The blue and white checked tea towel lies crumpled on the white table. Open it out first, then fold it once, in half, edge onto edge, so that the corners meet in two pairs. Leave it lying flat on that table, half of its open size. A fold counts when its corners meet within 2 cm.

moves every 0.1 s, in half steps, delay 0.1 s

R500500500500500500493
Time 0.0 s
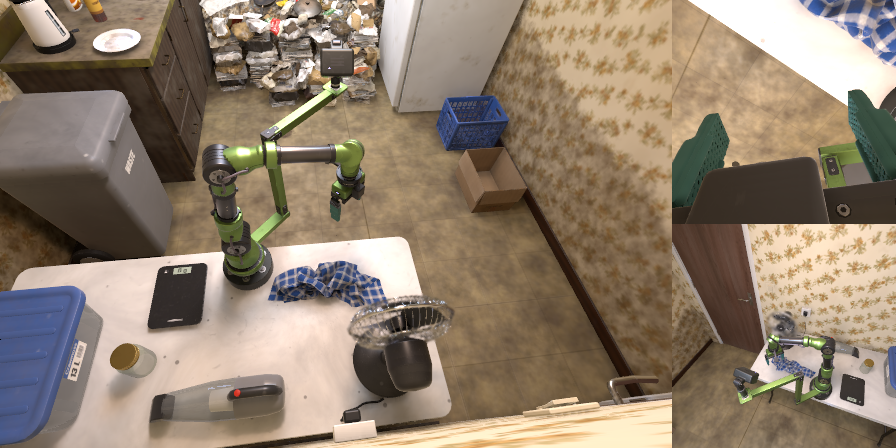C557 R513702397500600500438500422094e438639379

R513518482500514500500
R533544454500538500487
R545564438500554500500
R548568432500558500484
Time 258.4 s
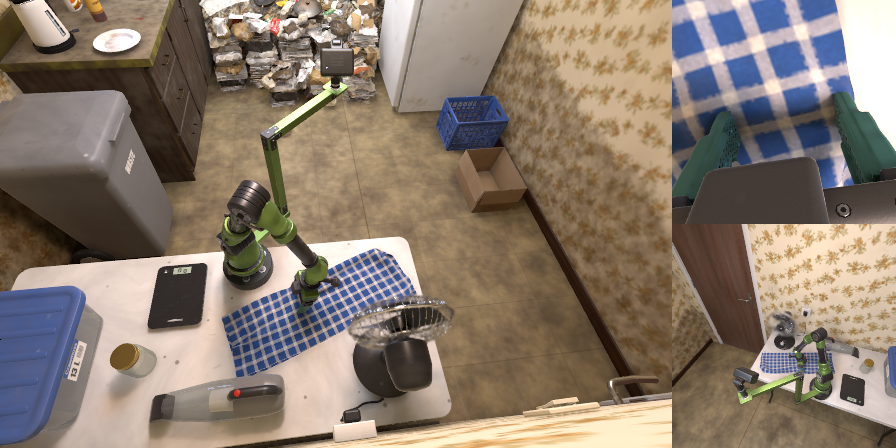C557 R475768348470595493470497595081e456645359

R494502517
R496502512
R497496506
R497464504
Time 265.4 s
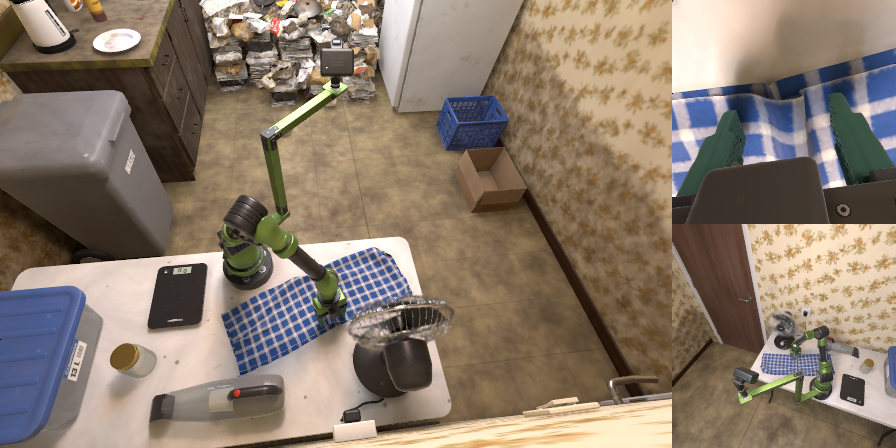C557 R504768331507599485410500457067e457648350

R503504492500502500518
R504504488
R504504488500500500527
R501504490
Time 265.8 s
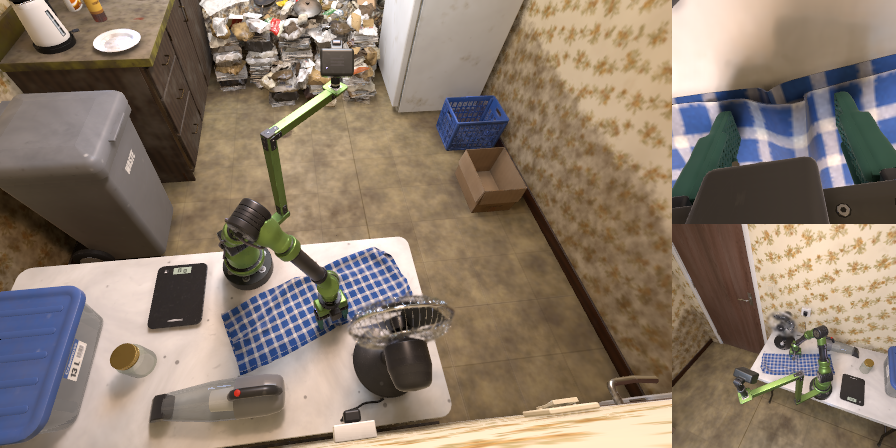C557 R505769330507599485410500457089e457649348

R501504490
hold
R500496500
R498460514502500500500
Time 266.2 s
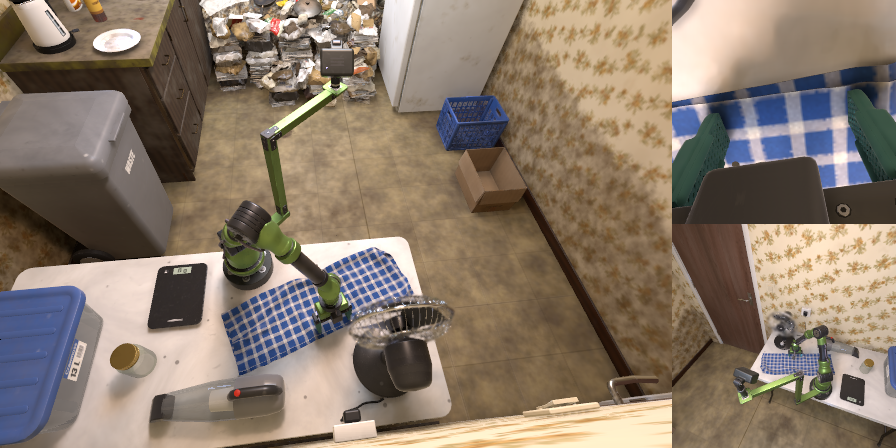C557 R506769329507599485410500457094e457649348

R498424530506500503500
R496420562515500506500
R496436590525500511500
R496448606530500514500
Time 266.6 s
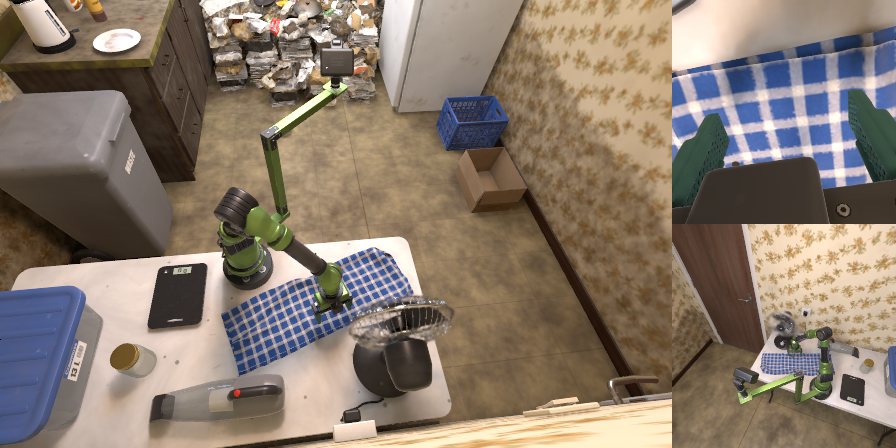C557 R505755338504600492410500457094e448643356

R495450610530500514500
R495448610530500514500
R496450602528500514500
R497468566521500509500
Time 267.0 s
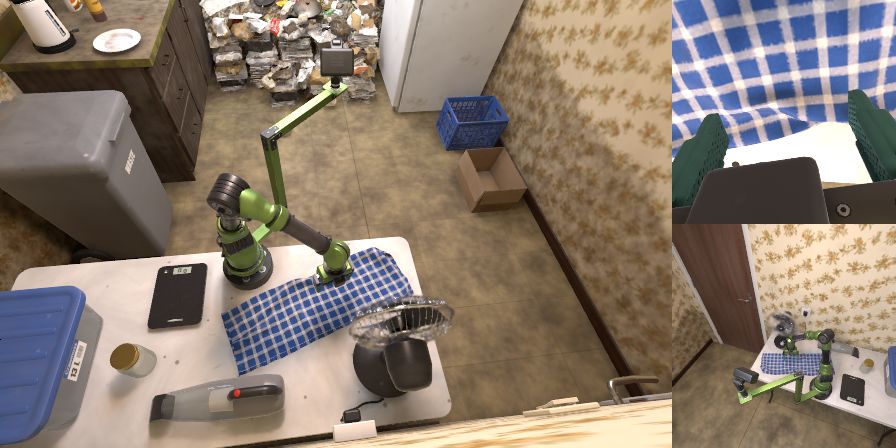C557 R504744360494599513409500458094e445641362

hold
hold
hold
R499510494496520501487
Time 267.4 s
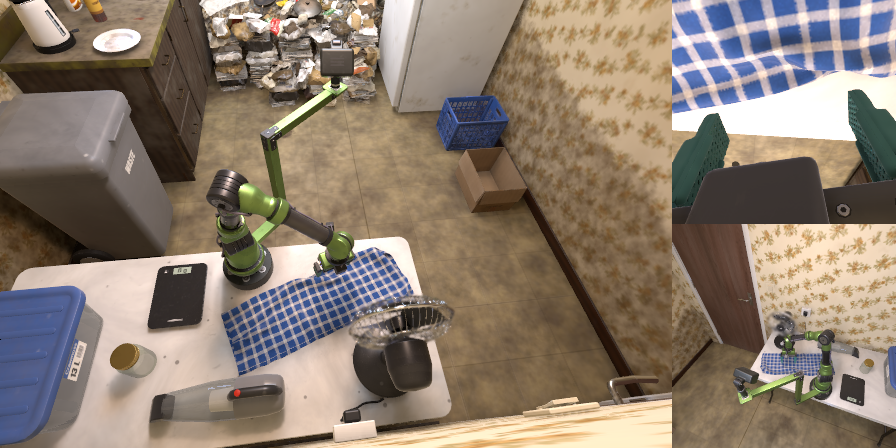C557 R504742366491598519409500457094e445641362

R498518486489540505475
R496522483487550504500
R496522481487550504462
R496522481487550504500
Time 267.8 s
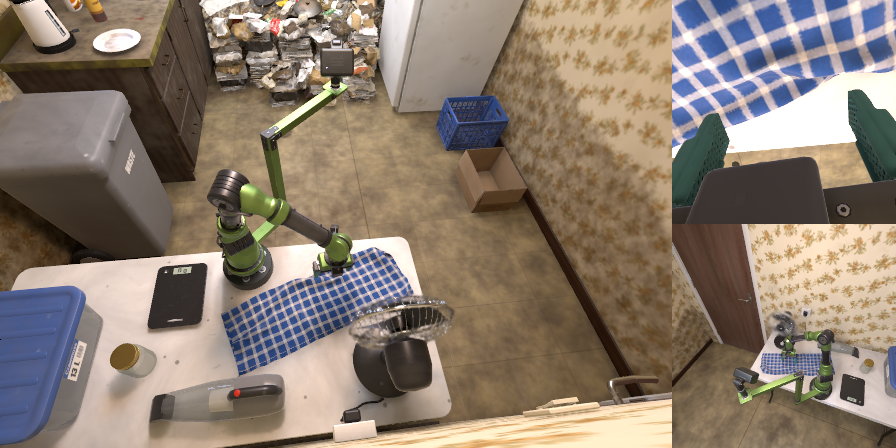C557 R503745364493599515402496480094e446641363

R496522481487550504464
R496522481487550504500
R496522481487550504480
R496522483489550505500e512504489
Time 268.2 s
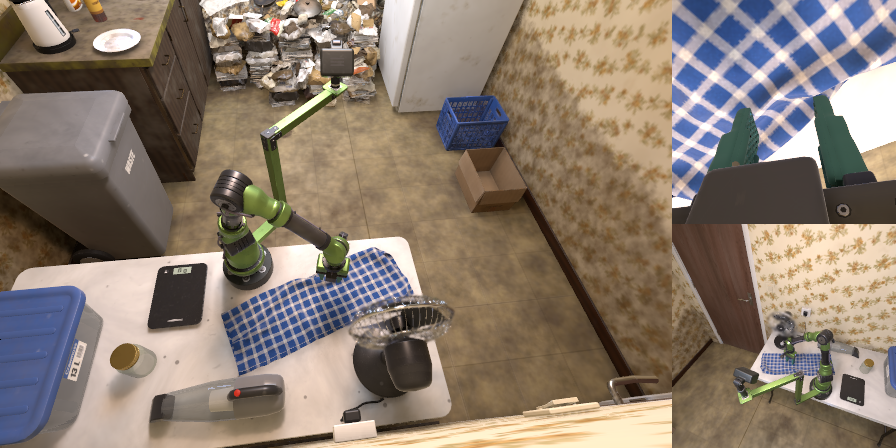C557 R502750359494600507403493522037e448642362

R495522481487550504487e512506489
R495522481487550504500
R496520483487550504490
R496520483487550504500
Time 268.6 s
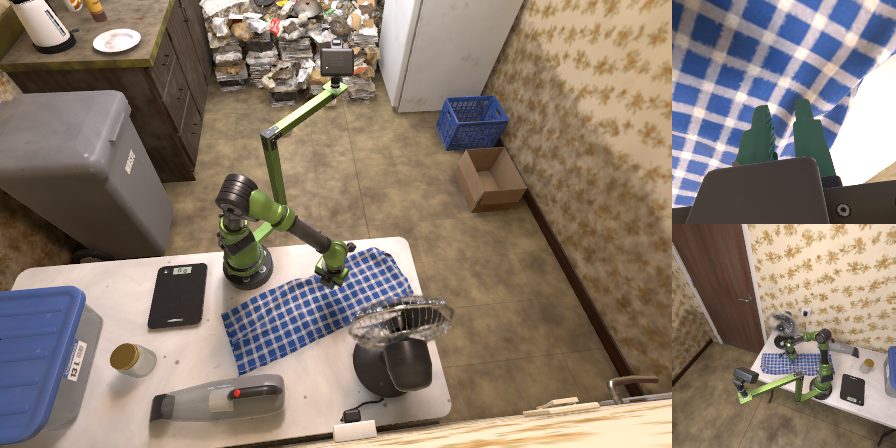C557 R501755355492600501418493556011e451643361

R496522485487548504493
R496528487490540503500
R495534489494528501500
R497540494498514502500
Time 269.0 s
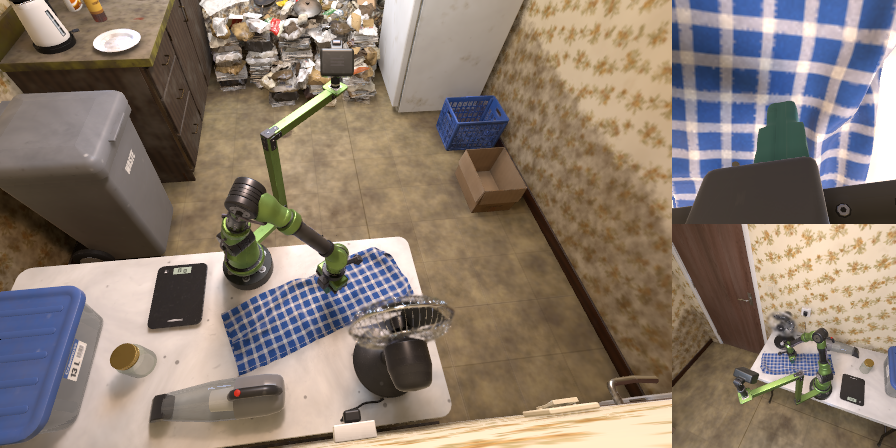C557 R501760353489599496438497578000e455644360

R498544498
R500536500
R500524502500500500515
R495510505
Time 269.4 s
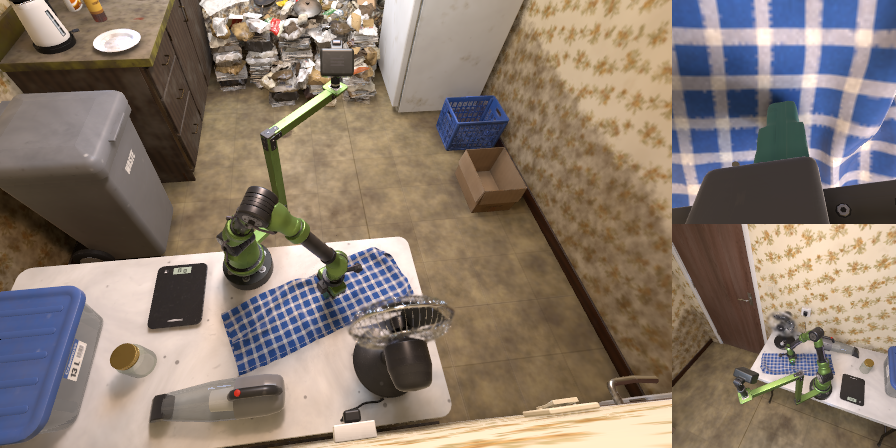C557 R500768352488599496443497582000e462648357

R492502511500500500530
R490502515
R490502515500500500540
R490502515500500500533
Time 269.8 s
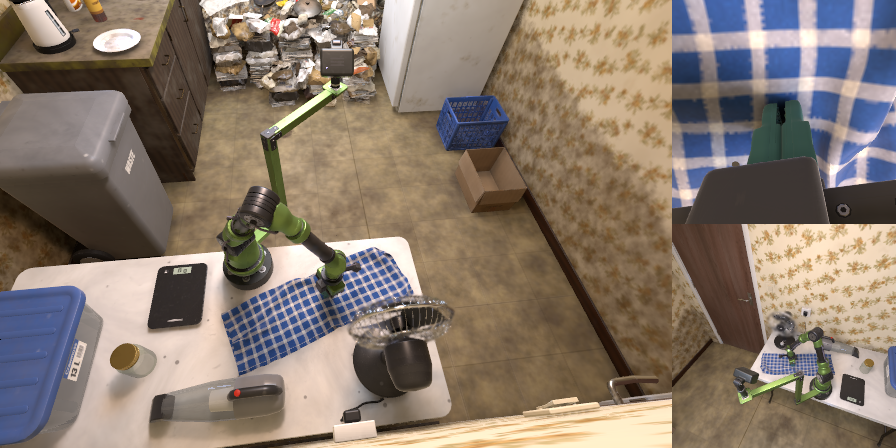C557 R499769354488599496443497582012e462648357

R490502515500500500534
R490502515
R488502514500500500520
R488502514
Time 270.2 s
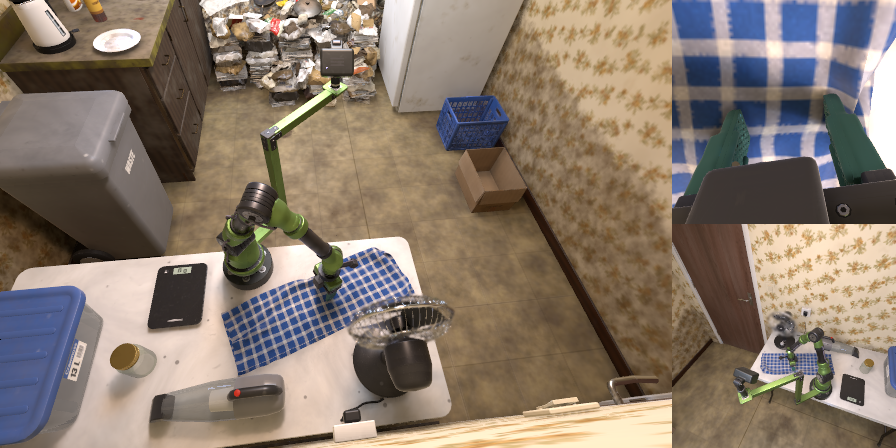C557 R497769357489599495443498582060e461647359

R490502515500500500517
R488502516
R490502515
R493502509502500502500
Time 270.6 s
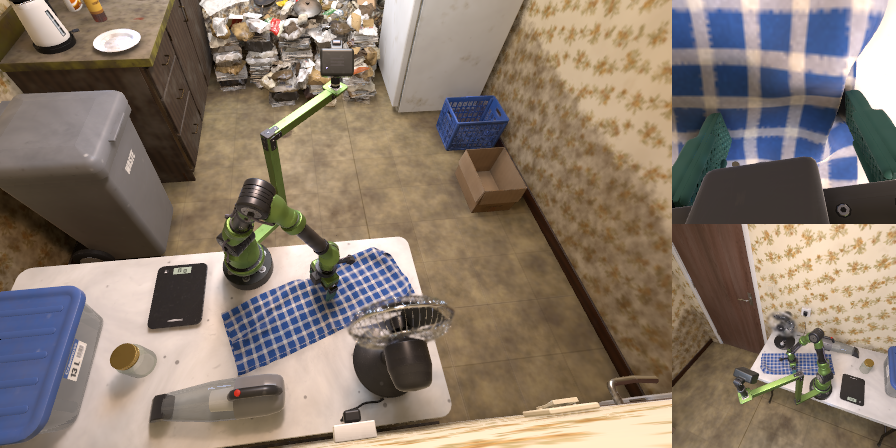C557 R495769360489599495443498582091e460646361

R497496504
R498464502
R504432501502500500495
R524422501
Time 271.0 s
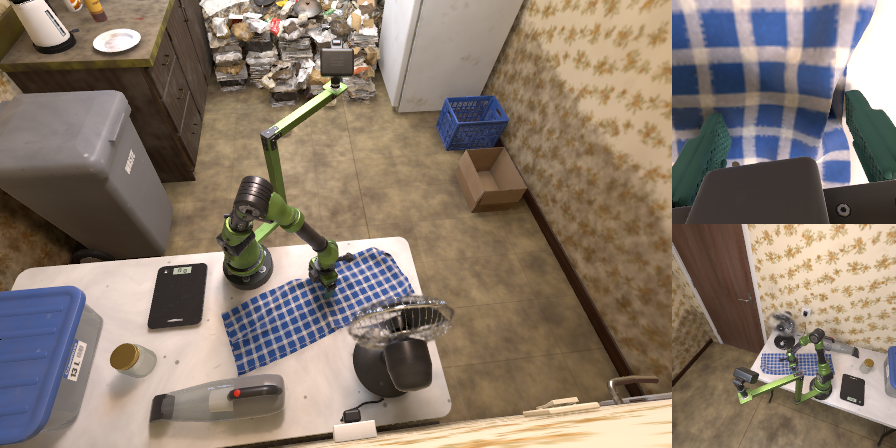C557 R494766361489599495443498582090e457644363

R544432500500500500487
R564446501
R577456500500500502490
R581462501e540516475
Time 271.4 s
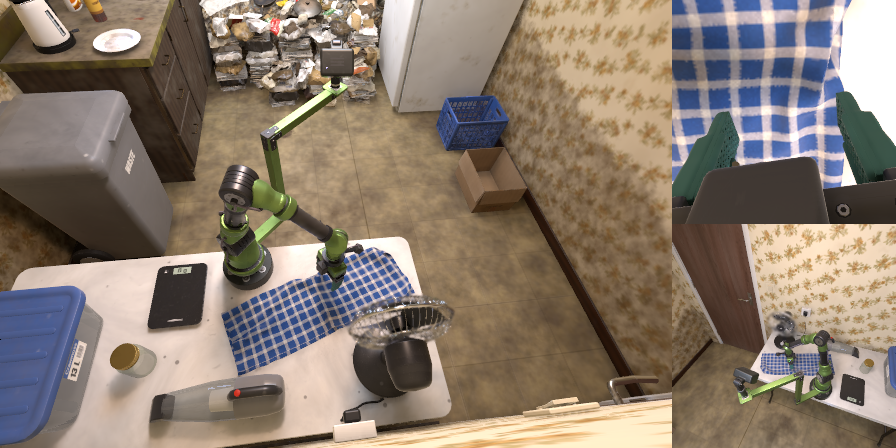C557 R502752361489599495443498582077e451642366

R577466500
R548478501
hold
hold
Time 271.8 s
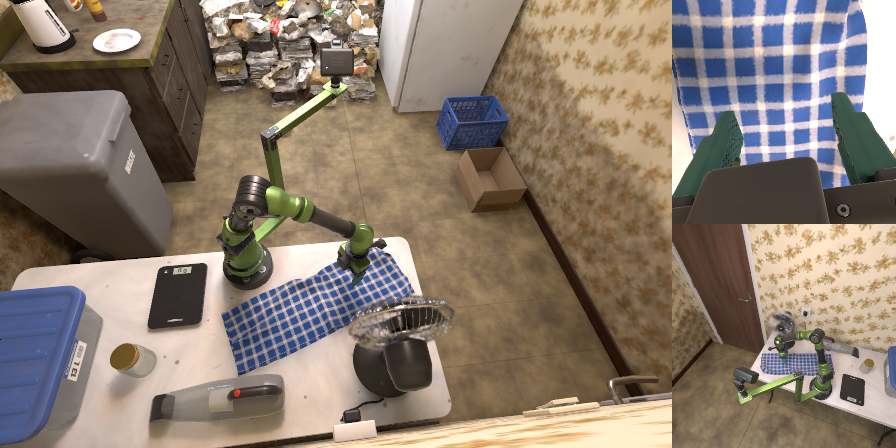C557 R517745361488599495443497582071e459645362

hold
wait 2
R537498507500498498503
R577494515501498496508
R592494519501498496500
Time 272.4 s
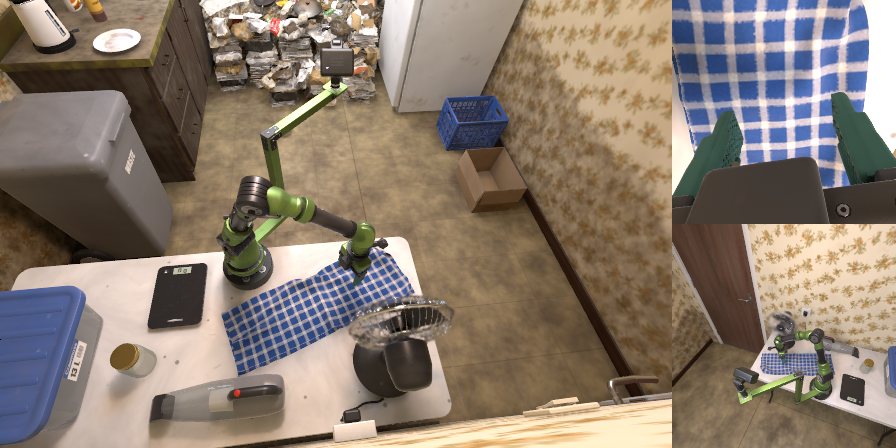C557 R520744362489599495443498582071e460646362

R590494520503498496511
R588494520503498496500
R590494518501498494515
R590494518
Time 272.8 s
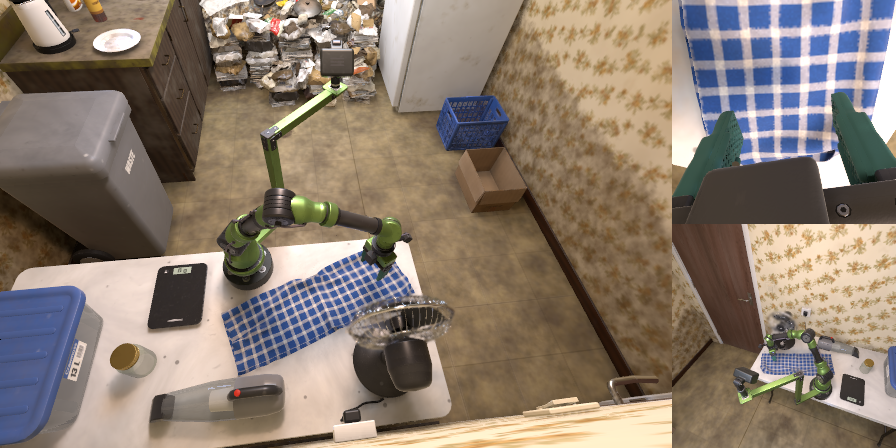C557 R541743366492600496441498581076e477656361

R590494518501498494507
R590494518
R584494518501498496500
R553496511
